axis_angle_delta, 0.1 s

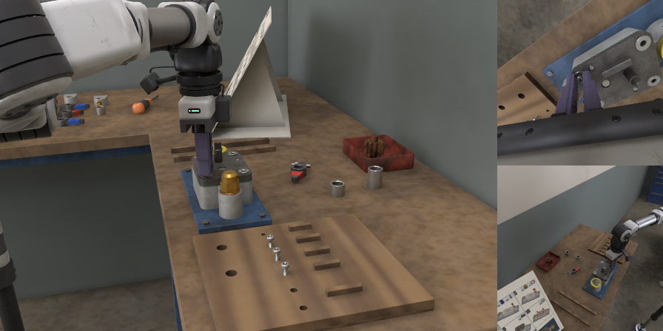R 509 -40 81, 0 0 -100, 33 95 0, 10. Base. Camera 400 -822 383, 21 91 -36, 97 -24 -3

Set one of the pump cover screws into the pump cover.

position: 0.0 0.0 -0.1; rotation: 0.00 0.00 -1.00 27.0; gripper: 0.0
base: 0.0 0.0 0.0
